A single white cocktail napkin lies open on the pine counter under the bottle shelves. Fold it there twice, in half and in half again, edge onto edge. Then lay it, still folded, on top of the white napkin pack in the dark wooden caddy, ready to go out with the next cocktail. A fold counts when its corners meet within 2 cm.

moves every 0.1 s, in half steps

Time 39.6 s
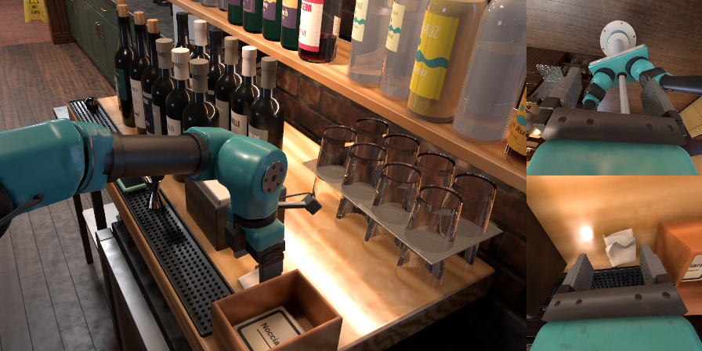C532 R503636398507600504554500416078 L369569414500600500547499411094

R509492504502498497500
hold
R502500501501500498500
hold
hold
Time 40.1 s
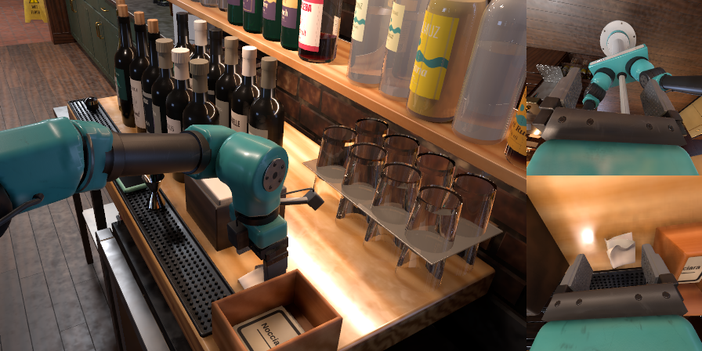C532 R504635399509599506555500416078 L369569414500600500547499411094

hold
R512500511498500503500
R524500525497502508500
R539500542494502511500
R550498553492502511500
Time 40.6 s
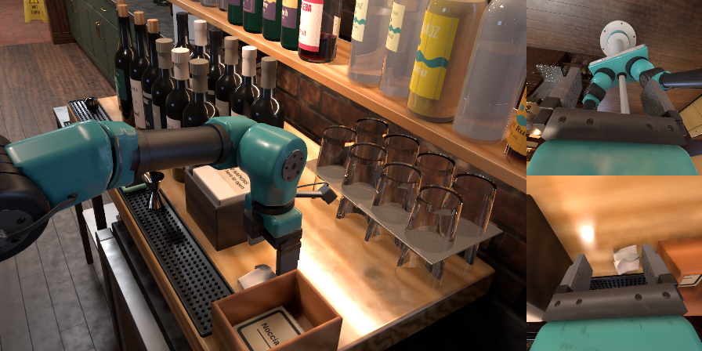C532 R509635404504600503554501416078 L369569414501600500546500411094

R552502554490502513500
R548500549493502512500
R537500541496502509500
R524500528495502506500
R514500515
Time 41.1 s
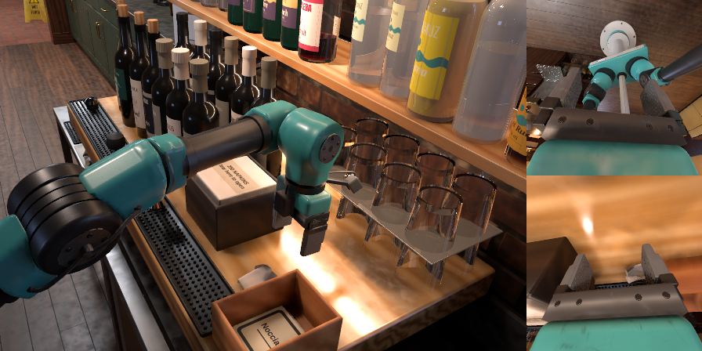C532 R520635416494600497552500415078 L369569414500600500547500411094

hold
hold
R502502501
hold
hold
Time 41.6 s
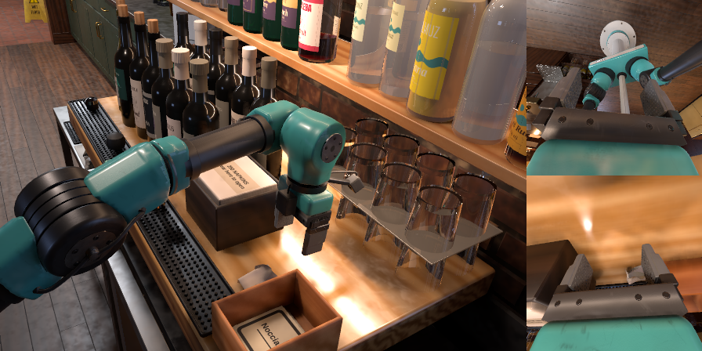C532 R521635416494600497552500415078 L369569414500600500547499411094

R498500499500490500500
R501500498500476500503
R501498498503458500500
R501500498504442501500
R501498496504432498500
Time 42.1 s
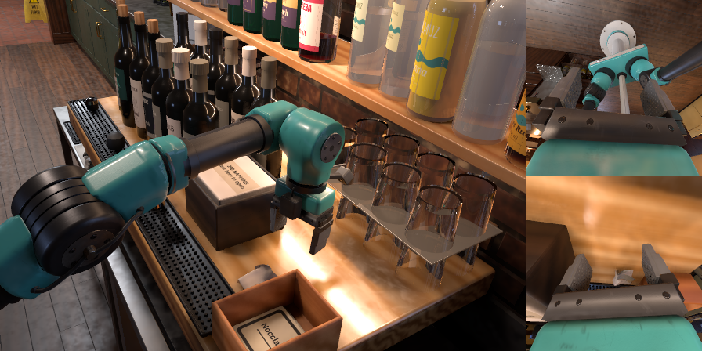C532 R521635416495600497579502439081 L369569414500600500547499411094

R502500497504428498504
R500498497506426499500
R501502498504424501500
R500500497504424498500
R500502497504426498503
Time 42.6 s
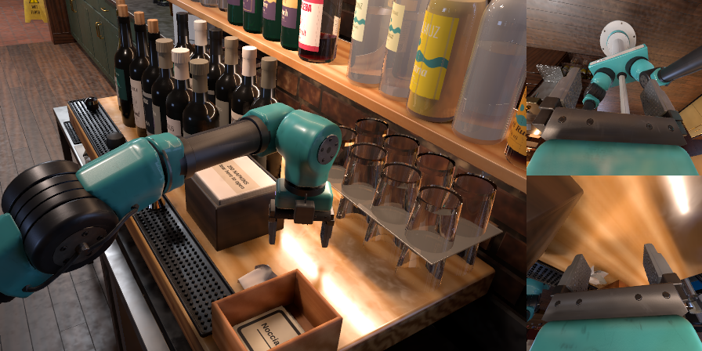C532 R521635415499600498600501505087 L369569414500600500547499411094

R500502497503426500500
R501506498502426501500
R500506497503426500500
R499506494503426500503
R499506494503426500500
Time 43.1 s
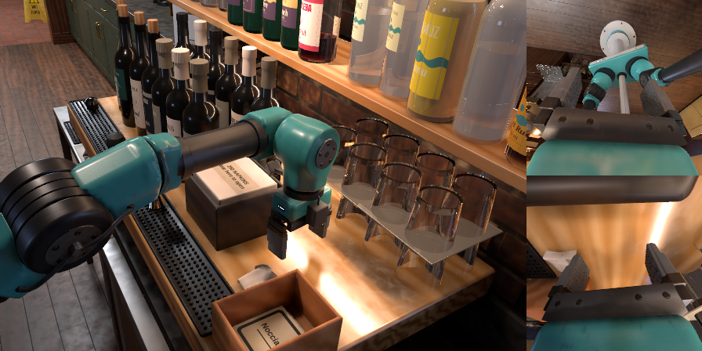C532 R521637414500600500573500569090 L369569414500600500547499411094

R499508494502426501500
R499510494502426501500
R496512495500424500503
R496512495500426500500
R498510496502426501500
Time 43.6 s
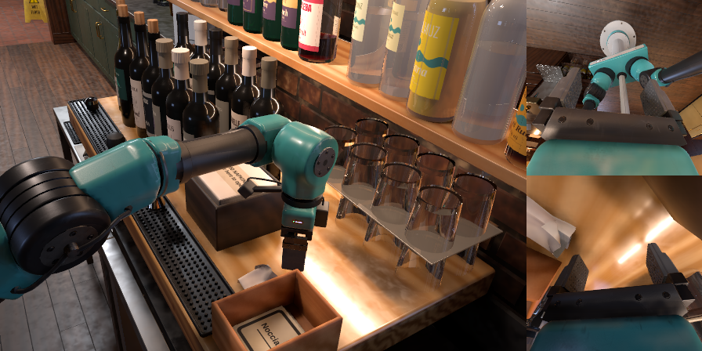C532 R520640413500600500511500599093 L369569414500600500547499411094

R499510494502430501500
R499508494501438498500
R500508497501456498500
R498504499500474500500
R498502499500486500500
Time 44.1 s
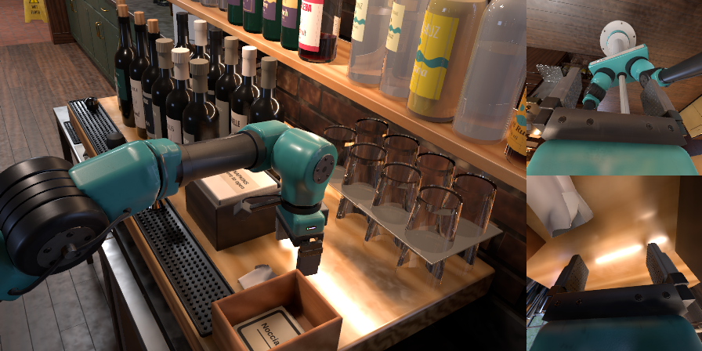C532 R520641412500600500468500595093 L369569414500600500547499411094

hold
hold
hold
R498490499499516502497
R497480498499534502490
R492470497498548499500
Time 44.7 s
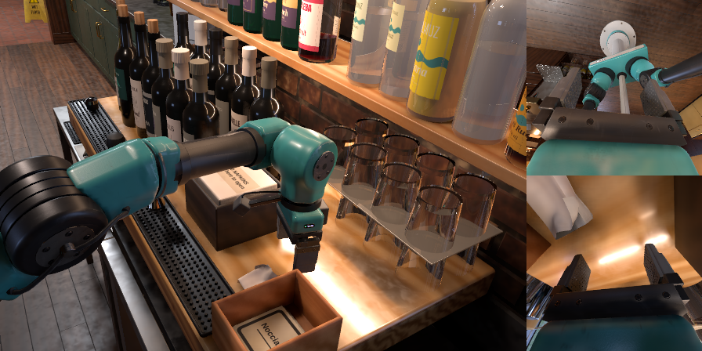C532 R520639411499600500479500598082 L369569414500600500547499411094

R490466493497560500491
R484470488492566504500
R480480483487566508491
R473490480483564510500
R469498474479564512490
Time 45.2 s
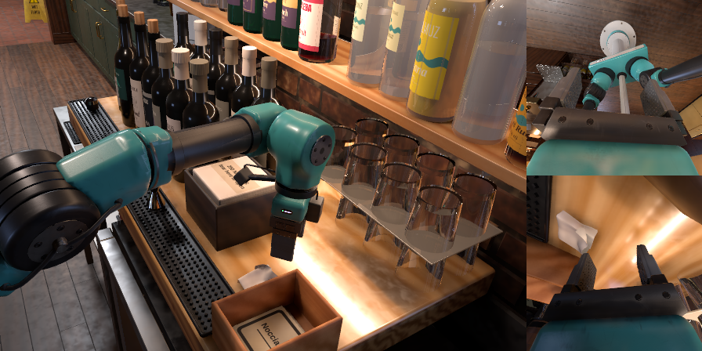C532 R515633407493600493537509593065 L369569414500600500547499411094

R466502475476564515500
R468504476476562515492
R470502477479556514500
R474502481483546512500
R482502487488532509500
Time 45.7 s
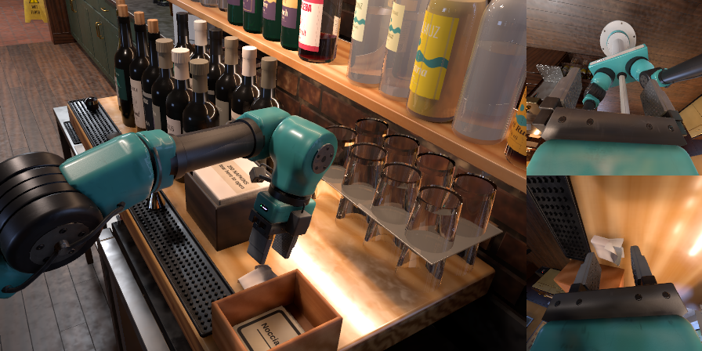C532 R507633401474595483576531557048 L369569414500600500547499411094

R489500494492518504500
R494500498496508502500
R498500499499502502497
hold
hold
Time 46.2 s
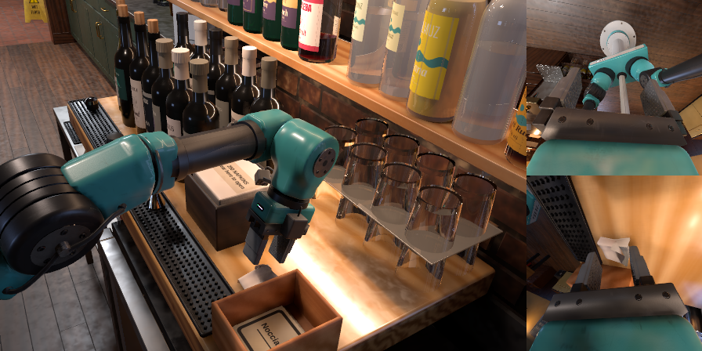C532 R505634400470594482580535549045 L369569414500600500547499411094

hold
hold
R500514500506500492500
R502528501509500484500
R500528500507500488500
R499524502
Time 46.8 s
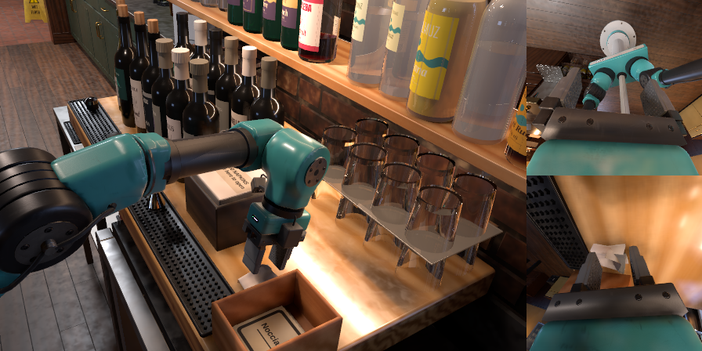C532 R505639400477596486582527550045 L369569414500600500547499411094

R500518500
R500518500
R500510500
hold
hold
R502502501500500500496
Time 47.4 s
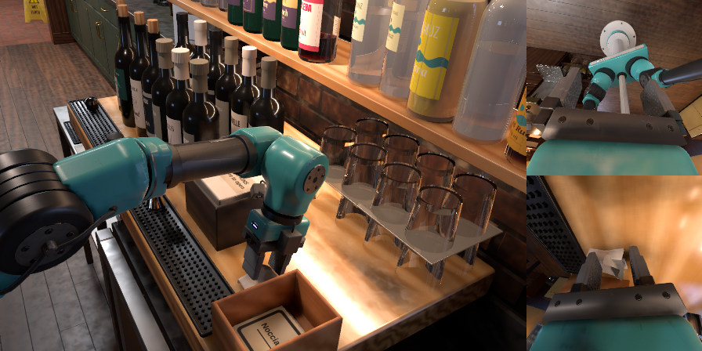C532 R505641400478596486582526550045 L369569414500600500547499411094

R503502502500500500490
R503500502
R503498502500500500493
R505498504
R505498504500500500494
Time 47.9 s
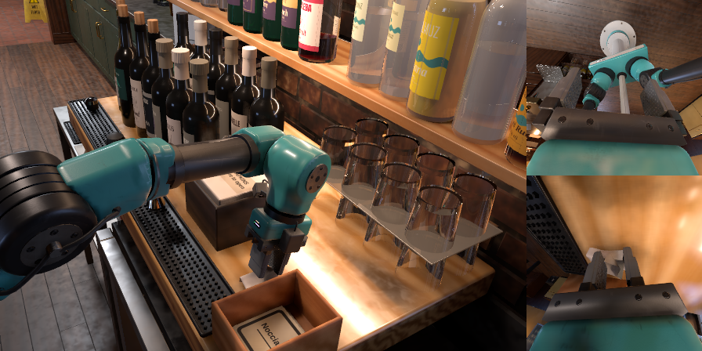C532 R506641401477596486582527550025 L369569414500600500547499411094

hold
R504500501
hold
hold
hold
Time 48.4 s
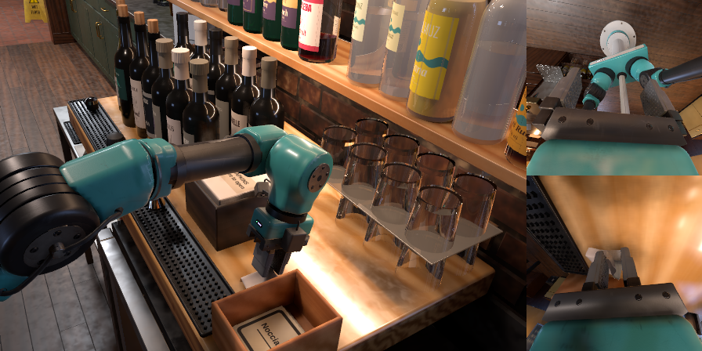C532 R507641401477596486582527550023 L369569414500600500547499411094

R502500501500500500496
R503500502500500500493
R503502502
R503502502500500500496
R503502502
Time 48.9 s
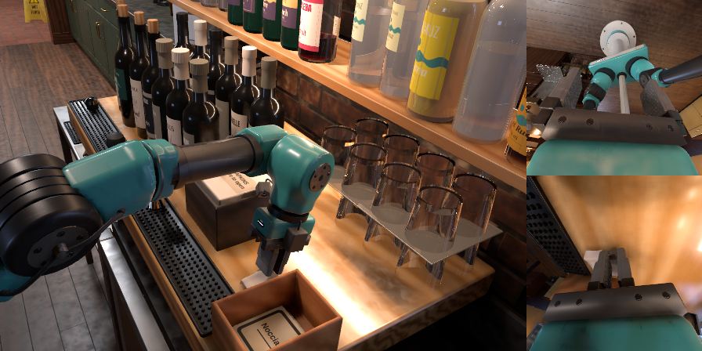C532 R508641402477596486582527550013 L369569414500600500547499411094

R503502502
hold
R502502501
hold
hold
hold
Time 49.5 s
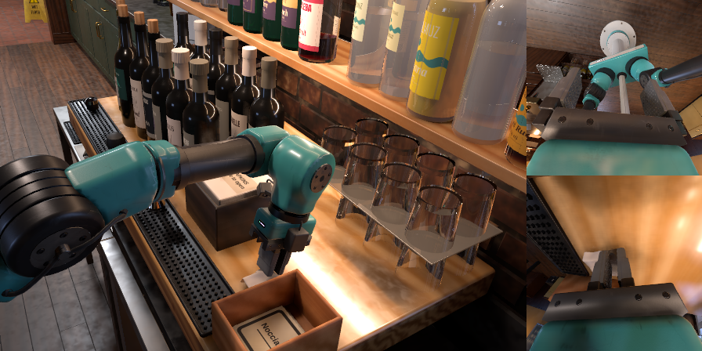C532 R508642402477596486582527550013 L369569414500600500547499411094

R502500501497500508497
R503500502493500512500
R503504502491500516497
R504502501491500516500
R504504501493500510505
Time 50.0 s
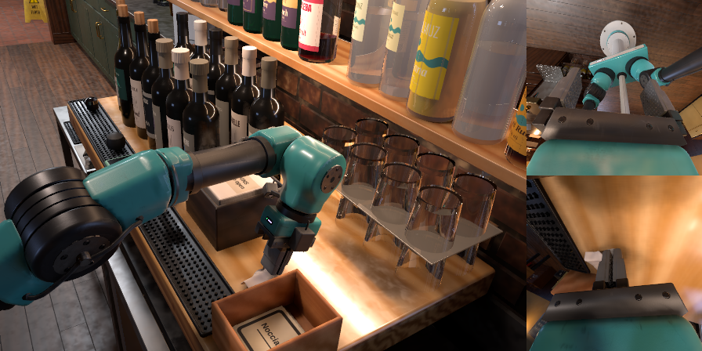C532 R509642403468593481579538549003 L369569414500600500547500411094

R503500502498500503513
R505496504502500497500
R506496505503500492514
R504488501504500491500
R500484500507500488516
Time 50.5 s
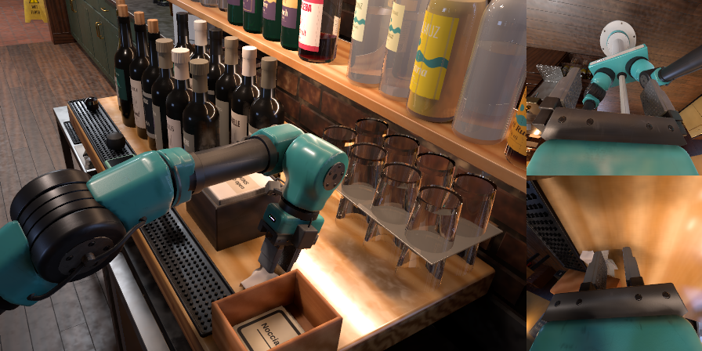C532 R510641403470593481580536549028 L369569414500600500547499411094

R495476496510500483500
R491474496513500480515
R489474492516500475500
R487478490518500473511
R487486488515500476500
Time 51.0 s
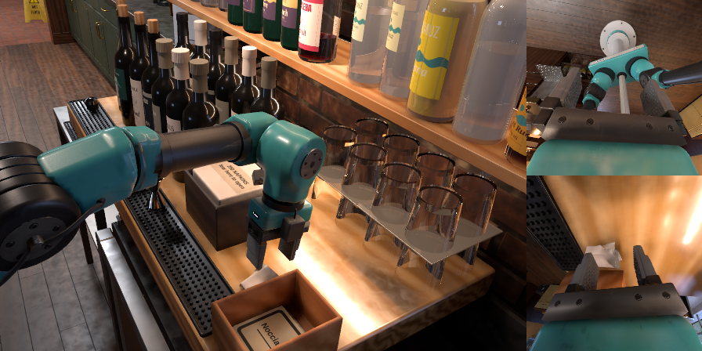C532 R508635402490599494585512552060 L369569414500600500546499411094

R488492489513500480500
R495496494507500488500
hold
hold
hold
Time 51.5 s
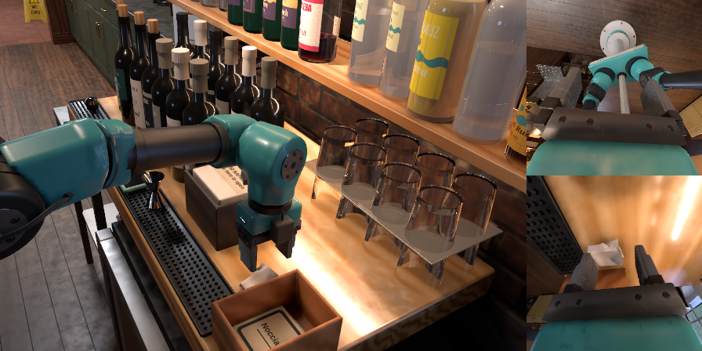C532 R506634400500600500585501552060 L369569414500600500547499411094

R500500500500496500490
R500502500500494500478
R500502500500492500500
R498504499500490500479
R498504499500490500500
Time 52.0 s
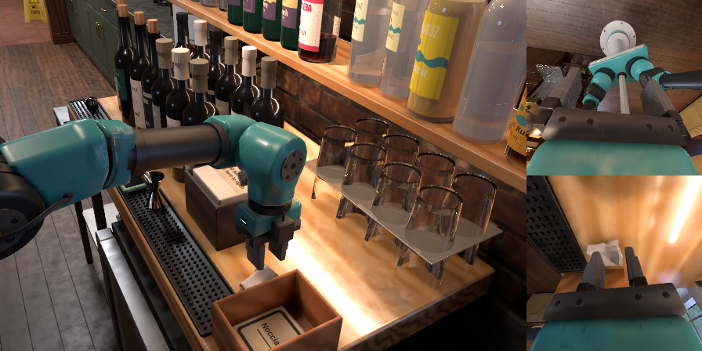C532 R506634400500600500582500557029 L369569414500600500547499411094

R501502498500490500483
R501502498500490500500
R498504499500490500491
R498504499500490500500
R500504500500492500500
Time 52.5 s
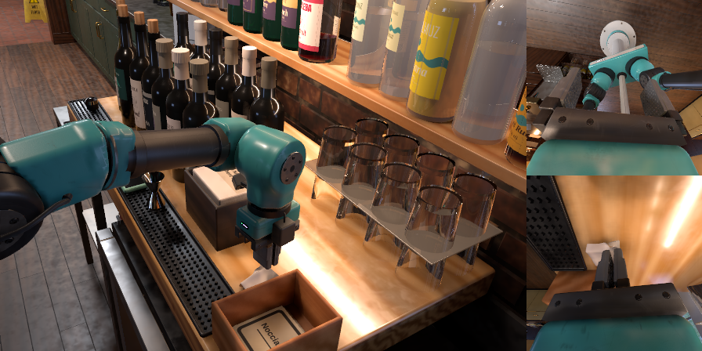C532 R506635400500600500576500565005 L369569414500600500547499411094

R499510502
R498516506
R498518506
R498518506
R498516503
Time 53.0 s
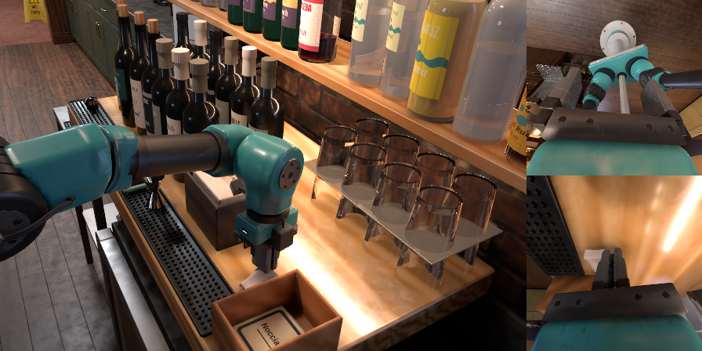C532 R506639401500600500575500566005 L369569414500600500547499411094

R500516503500500500497
R502512501
R501512498500500500505
R504510495500500500507
R505512494
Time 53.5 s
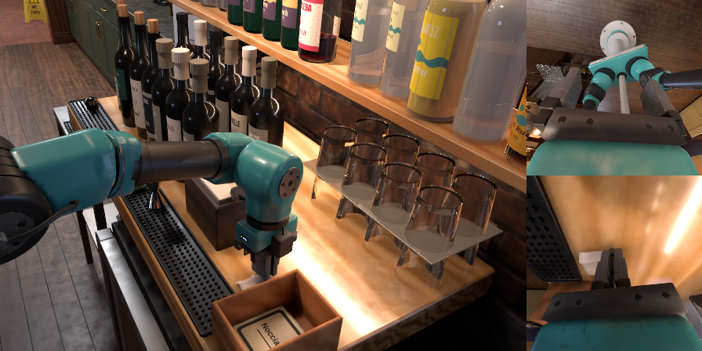C532 R506642401500600500575501566004 L369569414500600500547499411094

R504512495
R502510497
R501512498
R500512500
R499510502
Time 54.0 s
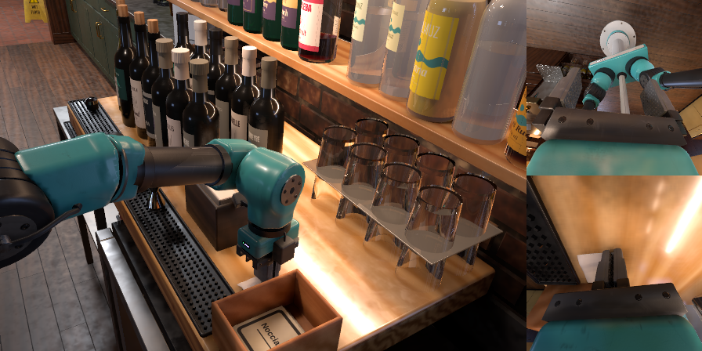C532 R507645400500600500575500566004 L369569414500600500547499411094

R499508504
R493508512500508500500
R486508522500516500500
R482506527500518500500
R485504524500516500500
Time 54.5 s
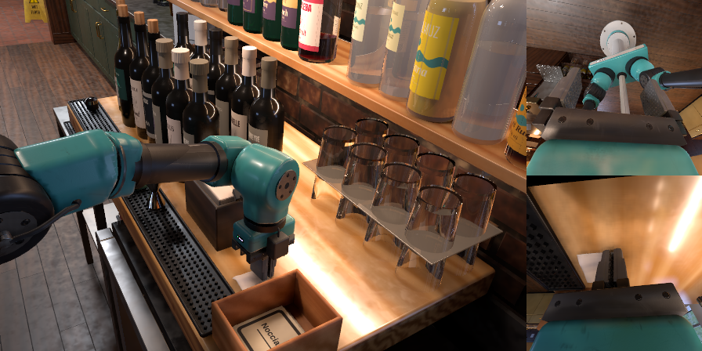C532 R505645404500600500581500559004 L369569414500600500547500411094

R491492516502510501500
R495478506502504501513
R497468500
R497468500500500500526
R497472500
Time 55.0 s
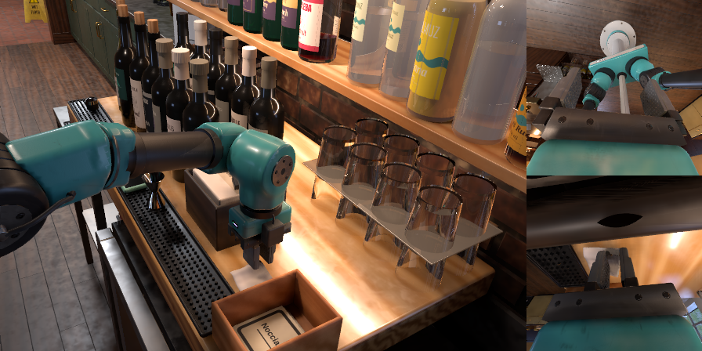C532 R503639406500600500583500555023 L369569414500600500547499411094

R496478499500500500517
R497480498
R498484499
hold
hold
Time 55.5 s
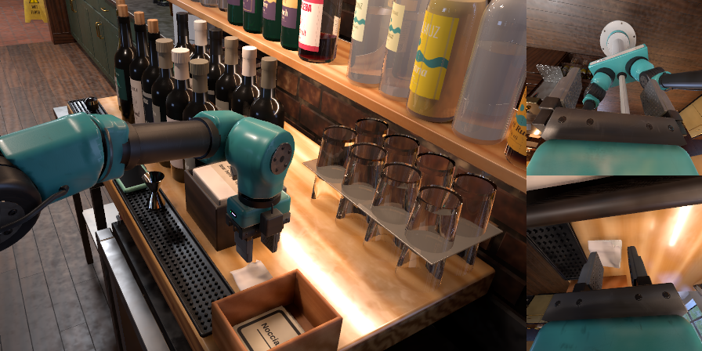C532 R502634405500600500583500555040 L369569414500600500547499411094

R500500500
hold
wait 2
R500500500500510500500
R500500497500522500506
R500502497503538500500
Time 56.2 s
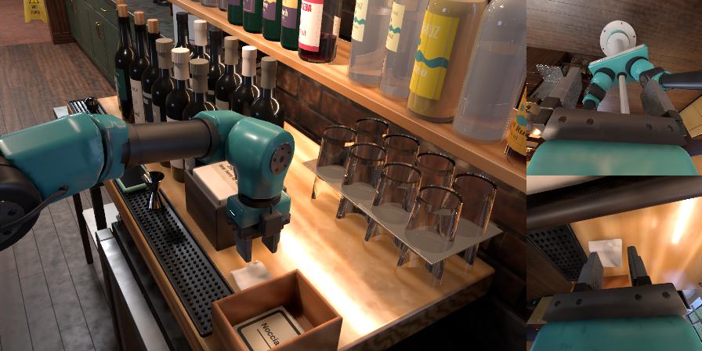C532 R502634405500600500588500548042 L369569414500600500547499411094

R501502496504552498511
R502502494504564498500
R500502493504570498506
R500504493504570498500
R500504493504570498506
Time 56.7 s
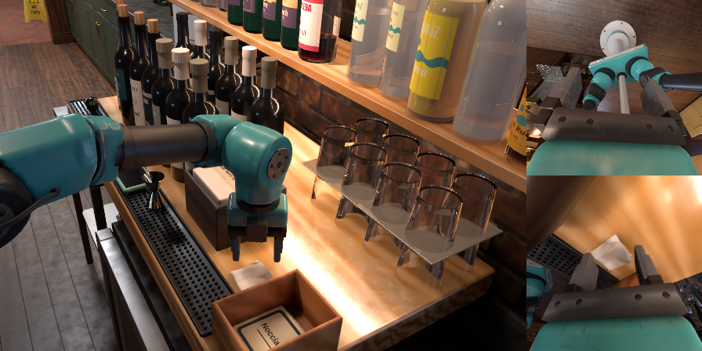C532 R502635404503600504600498492059 L369569414500600500547499411094

R500504493504572498500
R500502493504570498506
R502502494504570498500
R502502494503570500505
R499502494503564500500
